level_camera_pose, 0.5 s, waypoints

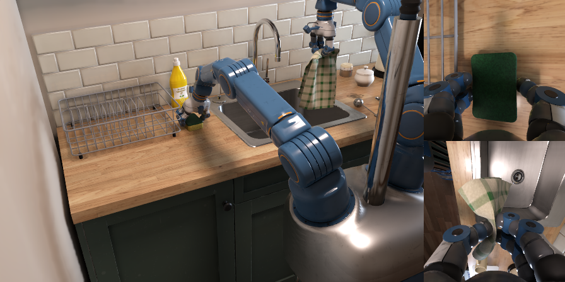R 394 418 1435, 0 100 0, -39 0 92, 1, tips 0 -13 113, 15 10 114, -15 10 114. L -111 663 1402, -32 91 28, 88 17 45, 62, tips 0 43 116, 15 -42 118, -15 -42 118. Camera 1604, -2 48 88, 100 5 0
R598605609500600500461500592001t500500500i500500500m500500500 L472666601468591528588517545062t500500500i500500500m500500500

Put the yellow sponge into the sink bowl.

R599604609500600500461500592000t500508495i500494497m500494497 L473666601472591530589513545027t500482495i500516497m500515497
